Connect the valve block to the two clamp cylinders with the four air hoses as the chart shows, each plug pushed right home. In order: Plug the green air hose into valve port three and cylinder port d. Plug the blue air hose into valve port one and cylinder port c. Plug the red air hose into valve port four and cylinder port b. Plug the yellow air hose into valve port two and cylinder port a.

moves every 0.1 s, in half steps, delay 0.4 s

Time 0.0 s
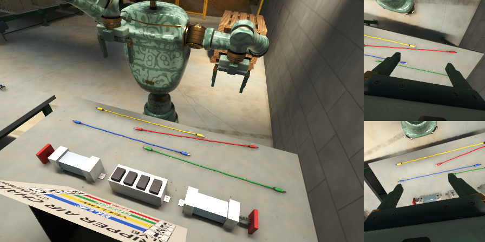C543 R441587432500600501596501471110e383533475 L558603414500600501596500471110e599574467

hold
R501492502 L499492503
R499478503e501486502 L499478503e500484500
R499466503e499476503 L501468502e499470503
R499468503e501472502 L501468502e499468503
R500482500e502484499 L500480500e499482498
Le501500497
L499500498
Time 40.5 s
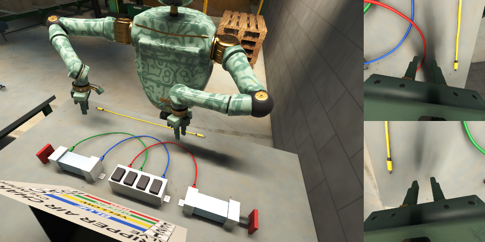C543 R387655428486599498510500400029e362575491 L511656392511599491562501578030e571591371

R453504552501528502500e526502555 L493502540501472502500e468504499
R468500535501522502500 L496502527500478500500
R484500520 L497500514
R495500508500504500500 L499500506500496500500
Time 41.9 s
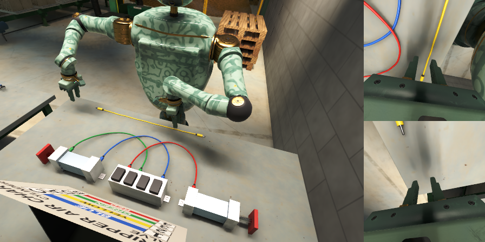C543 R367657451487599504472500404029e371578517 L507657410513599495528501596030e558594370

B498513500
R502498499 B495525499
L509500499501500502500 B493535499
B492541499
B492543499
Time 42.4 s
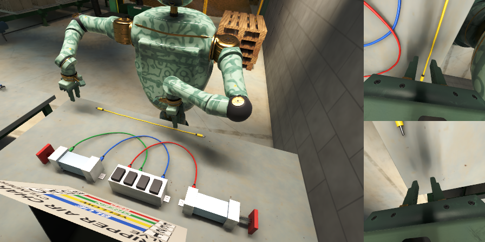C543 R367658451487599504472500404029e373578517 L508657410513599495528501596030e560594370

R498500501 B492541499
B493532499
B496521500
L494498502
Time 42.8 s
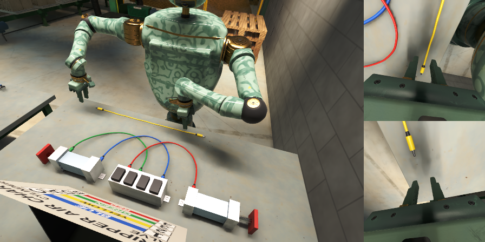C543 R383657450487599504471500404029e390578516 L524657408513599496529500596030e577594368

hold
hold
hold
hold
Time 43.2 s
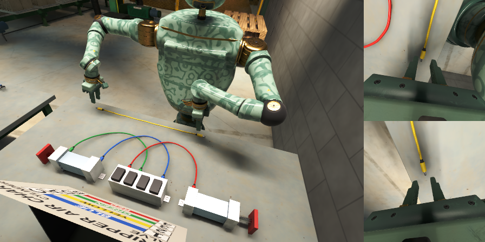C543 R396657449486599504471500404029e400578515 L537657407513599496529500596030e587594367

hold
hold
hold
hold
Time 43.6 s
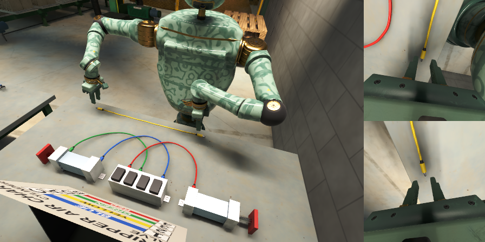C543 R395657449487599504471500404029e400578515 L536657407513599496529500596030e587594367

R503500501 L502502499
R511510495 L507510496
R521522491 L512522492
R521540491e483490466 L510540493e508506502
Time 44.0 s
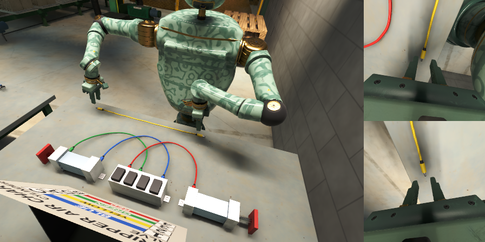C543 R395657449487599504471500404029e400578515 L536657407513599496529500596030e587594367

R513554494500498500500e480486458 L505554497e499512503
R503550498e484494465 L501550497e499518506
R500536500e489498476 L500538500
R501518502 L501520502
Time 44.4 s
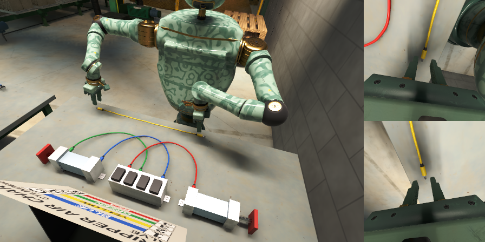C543 R398661448487599504471500404029e397577510 L537661406513599496529500596030e589595367

hold
hold
hold
hold
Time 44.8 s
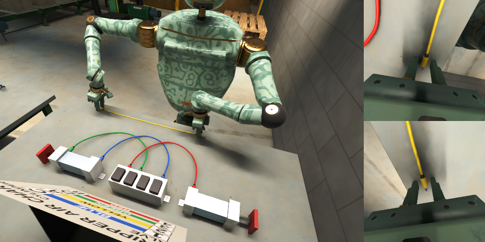C543 R399671447487599504472500404029e395576504 L538671406513599496529500596030e588599368

R500500500500500500470 L500498500500500500470
hold
hold
hold
R500494500 L500496500
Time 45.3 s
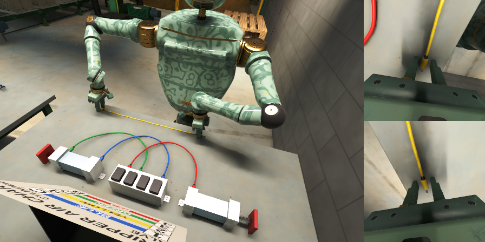C543 R399671447487599504472500404027e395576504 L538671406513599496529500596024e589599368

R502470499500496500500 L502470499500504500500
R505446492500492500500 L501444494500508500500
R515438476500484500500 L503438479500516500500
R524444456500476500500 L505444461501524497500
R536452431500472500500 L507452441501528497500
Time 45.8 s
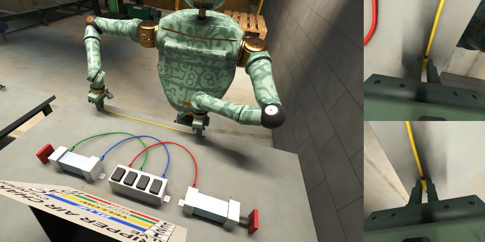C543 R399670447487599504472500404012e395576506 L538670406513599496529500596013e588597368

R543462417500472500500 L507462431500528500500
R551474409500472500500 L507474424500528500500
R554486407500472500500 L510486420500528500500
R556496406500472500500 L511496421500526500500
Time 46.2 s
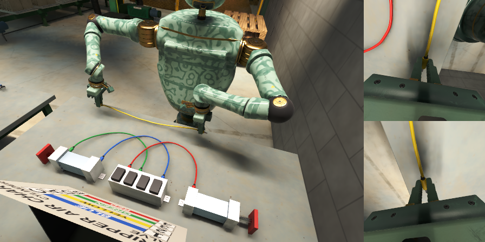C543 R403657440486599502486500401012e394575502 L538657400513599494543500590013e592585365

R557498408500472500500e497502382 L512498423498526501500
R557498412500472500500e504496390 L511500426498528501500
R557498415497472499500 L512498427498528501500
R559500418499472498500 L513498432499528498500
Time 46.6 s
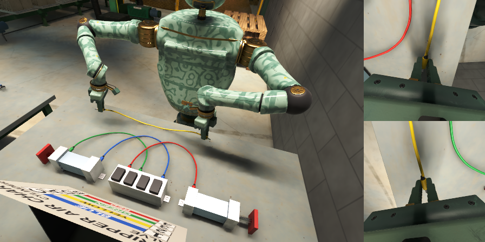C543 R414653421486599499507500400012e390577479 L540653383511599492560500580013e601577366

R559498418499472498500 L514498434499528498500
R560498420499472498500 L515500435498528501500
R559498426498474501500 L516500440498526501500
R561498429498474501500 L515498442500528500500
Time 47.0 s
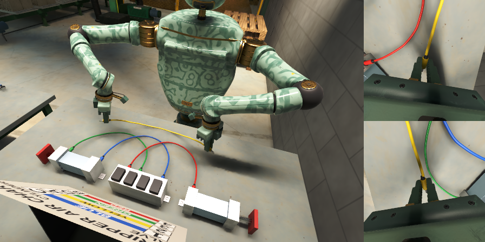C543 R426653402486599496528500404012e393577456 L543653366509599490576500566013e606573367

R563498428497472499500 L516498444500528500500
R563500432499472498500 L518498447500528500500
R564498437500472500500 L519498449498526501500
R565498438498472501500 L519498452498528501500
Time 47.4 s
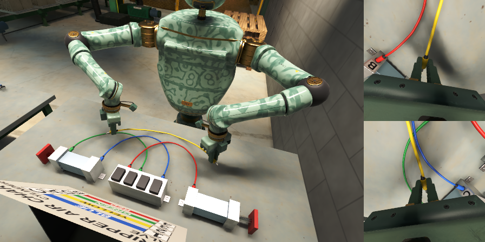C543 R439653385487599494547501412012e401577437 L546653353507599488588500548013e610571368

R566498440497472499500 L521500455500528500500
R567498445499472498500 L521500460499528498500
R565498450499472498500 L522498464499526498500
R568500453498472501500 L523498466498526501500
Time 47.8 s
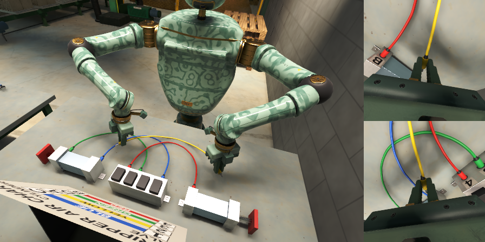C543 R453653370489599492564501424012e412577422 L550653341504599487596500529013e612570369

R570502457498472501500 L524502470498528501500
R567510461500472500500 L526512474500528500500
R560522468499474498500 L523522480500526500500
R550532477499474498500 L517534486500528500500
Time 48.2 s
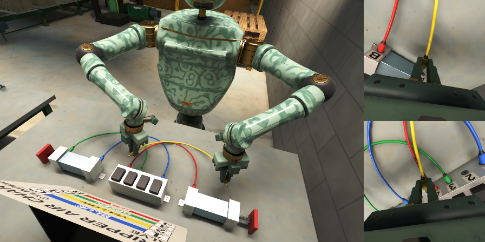C543 R468653358491599489579500439012e425578412 L555653332501599486600500509013e615570370

R538538485499474498500 L513538491500528500500
R525532491497476499500 L509532496500522500500
R512522497498482501500 L506522498498516501500
R504510499 L503510501
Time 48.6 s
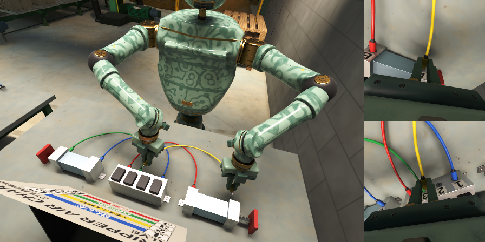C543 R482656350494599488590500456012e437581405 L560657327498599486599500487013e616572371

R501502502500498500500 L501502502500504500500
hold
hold
hold
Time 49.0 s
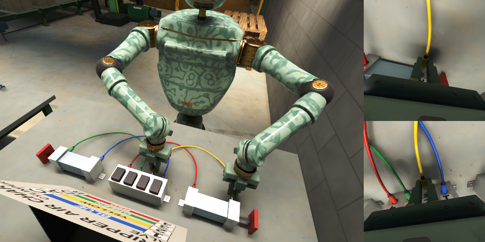C543 R487663348496599487596500471012e441584404 L562663326496599487596500472013e617575371

hold
R499500503 L498498501
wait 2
L499498503
hold
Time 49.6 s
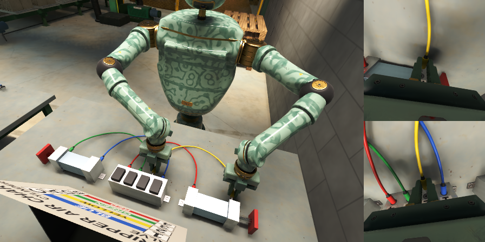C543 R487663348496599487596500471012e441584404 L562663326496599487596500471013e617575371

hold
hold
R493498497 L500498493
R488498493500498500500 L501498487500498500500
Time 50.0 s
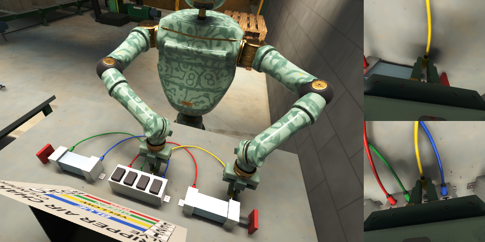C543 R487663348496599487596500471012e441584404 L562663326496599487596500471013e617575371

R489498490 L498498487
R493498490 L496498486
R497498488 L496498486
R497500488 L497500488
R496500486 L496500486497500499500
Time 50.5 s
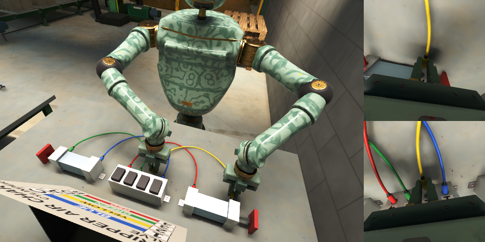C543 R485663347496599487596500472012e440584404 L562663324496599487596500472013e615575371

R495500484 L495500484
R492500477497500499500 L493500478
R490500471496500501500 L490500471497500502500
R490500471 L490500471
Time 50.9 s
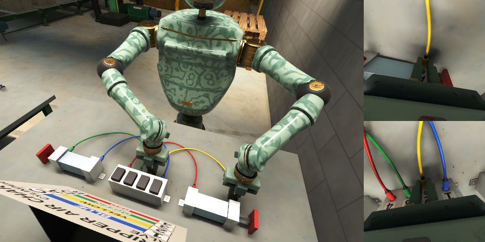C543 R484663345496599487596500472012e442585404 L561663321496599487596500472013e613576370

R489500469494500502500 L491500468494500502500
R489500469 L492500469
R492500477
R496500486496500501500 L496500486496500501500
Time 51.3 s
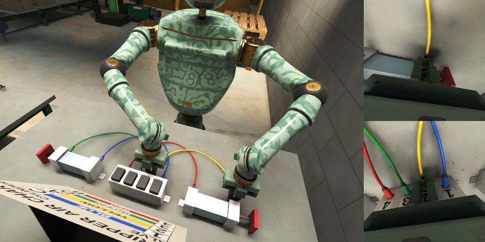C543 R484663342496599488596500472012e445586403 L561663319496599487596500472013e610577369

R498500497498500501500 L499500496
R499500498 L499500498497500502500
hold
hold
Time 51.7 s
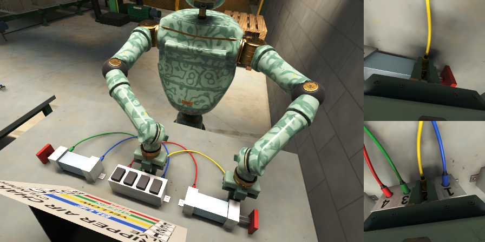C543 R483663341496599487596500472012e445586403 L561663318496599487596500473013e610577369

R498500497497500499522 L498500497500500500522
hold
R499500498500500500500
L500498500
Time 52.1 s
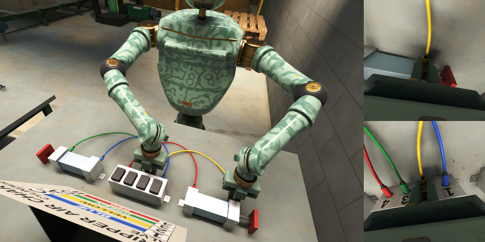C543 R483663341496599487596500472012e444585403 L561663318496599486596500472013e611576369

R501492502 L501492502
R499472503 L501472502
R500446507 L502444506
R506418520 L506418520
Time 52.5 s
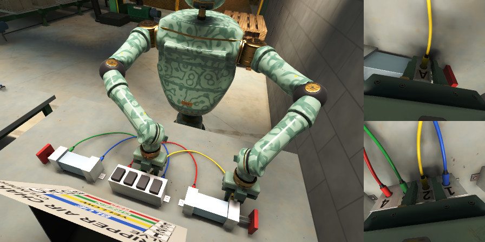C543 R483663341496599487596500472034e444585403 L560663318496599487596500472035e611577369

R510402534e468444509 L510404534
R517400551 L517402551
R518412565 L521414565
R520434568 L523434568
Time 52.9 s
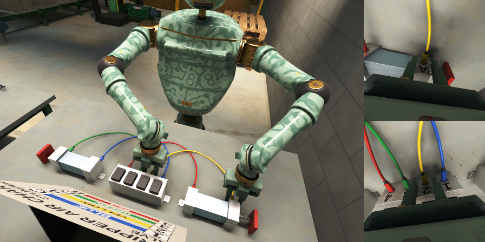C543 R483655342496599487596500472034e440578404 L561655318496599486596500473035e615570370

R519456562 L521454561
R511478538 L511478538502500499500
hold
L499500503
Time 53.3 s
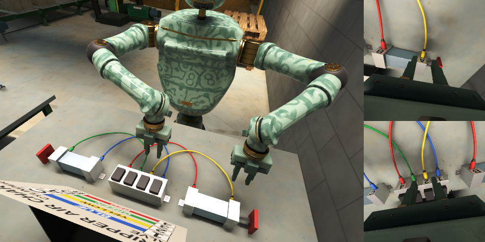C543 R487635353496599486596500472034e433566407 L564635330495599486596500473035e626561377

R500500500
hold
hold
hold
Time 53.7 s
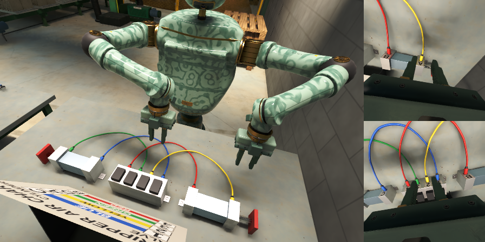C543 R488631360496599486596500472034e432564408 L566631336496599486596500472035e629559380

hold
hold
hold
hold
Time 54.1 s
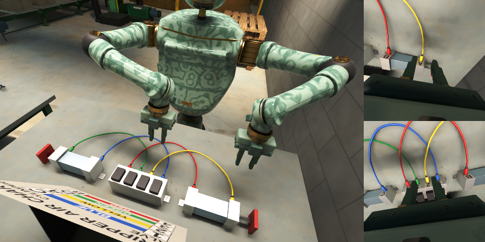C543 R488631360496599487596500472034e432564408 L566631336496599486596500473035e629559380

hold
hold
hold
hold
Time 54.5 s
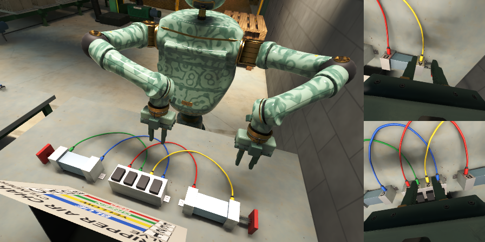C543 R488631360496599487596500472034e432564408 L566631336496599486596500473035e629559380

hold
hold
hold
hold
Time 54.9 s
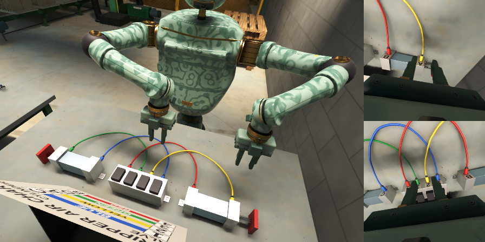C543 R488631360496599487596500472034e432564408 L566631336496599486596500473035e629559380

done
